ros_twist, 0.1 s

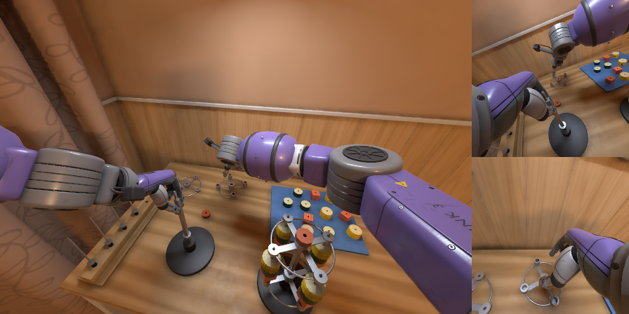R 647 18 104, 22 30 -93, 80 -60 0, 34, tips 15 13 125, 15 80 126, 6 44 75, -10 40 66. L 384 138 202, 0 -26 -97, -99 16 -5, 0, tips 16 -41 124, 16 -58 125, 7 -45 63, -10 -43 56. Base. Camera 116 0 533, 82 0 -57, 0 -100 0

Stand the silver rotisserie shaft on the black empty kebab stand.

right_twist: {linear: {x: 0.000, y: 0.000, z: 0.000}, angular: {x: 0.00, y: 0.00, z: 0.00}}
right_gripper: {position: 0.034}
right_thumb: {thumb_x: 0.000, thumb_y: 0.000, thumb_z: 0.000}
right_index: {index_x: 0.000, index_y: 0.000, index_z: 0.000}
right_middle: {middle_x: 0.000, middle_y: 0.000, middle_z: 0.000}
right_ring: {ring_x: 0.000, ring_y: 0.000, ring_z: 0.000}
left_twist: {linear: {x: 0.000, y: 0.002, z: -0.024}, angular: {x: 0.00, y: 0.00, z: 0.00}}
left_gripper: {position: 0.000}
left_thumb: {thumb_x: 0.000, thumb_y: 0.000, thumb_z: 0.000}
left_index: {index_x: 0.000, index_y: 0.000, index_z: 0.000}
left_middle: {middle_x: 0.000, middle_y: 0.000, middle_z: 0.000}
left_ring: {ring_x: 0.000, ring_y: 0.000, ring_z: 0.000}
cmd_vel: {linear: {x: 0.000, y: 0.000}, angular: {z: 0.00}}
